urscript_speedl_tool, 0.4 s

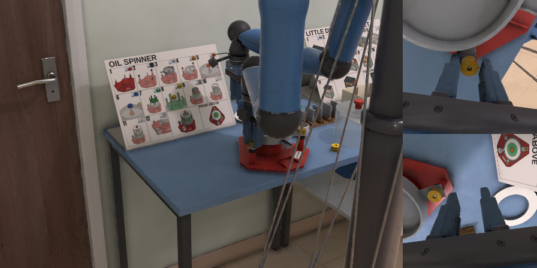R 119 617 1638, 0 100 0, -41 0 91, 31. L 149 662 1394, 1 100 0, 60 0 -80, 30. Base. Camera 749, 0 42 91, 100 1 0

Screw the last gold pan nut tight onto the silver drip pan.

speedl(in_tool([0.000, 0.000, 0.000, 0.00, 0.00, 0.00]), a=5) # right
rq_move(170) # right
speedl(in_tool([0.000, 0.000, 0.000, 0.00, 0.00, -0.13]), a=5) # left
rq_move(255) # left
set_base([0.000, 0.000, 0.000])
